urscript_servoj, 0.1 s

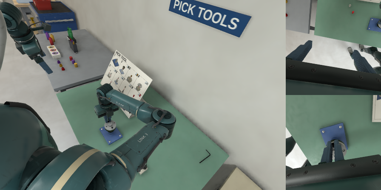R joints 76 20 -94 96 -103 83 20, 426 -33 100, 0 0 -100, 84 -55 0, 7. L joints 117 63 -88 122 98 -98 -155, 404 254 380, 30 2 -95, -54 -82 -19, 110. Torso joints 495. Base. Camera 29 -320 747, 71 20 -68, 37 -92 11
servoj([1.3320, 0.3515, -1.6333, 1.6682, -1.8062, 1.4544, 0.3483]) # right
rq_move(238) # right
servoj([2.0402, 1.0969, -1.5409, 2.1229, 1.7188, -1.7022, -2.7112]) # left
rq_move(0) # left
set_torso([0.495])
set_base([0.000, 0.000, 0.0000])

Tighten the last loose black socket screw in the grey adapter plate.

servoj([1.3133, 0.3618, -1.6097, 1.6644, -1.8192, 1.4663, 0.8513]) # right
rq_move(255) # right
servoj([2.0392, 1.0967, -1.5416, 2.1240, 1.7174, -1.7011, -2.7102]) # left
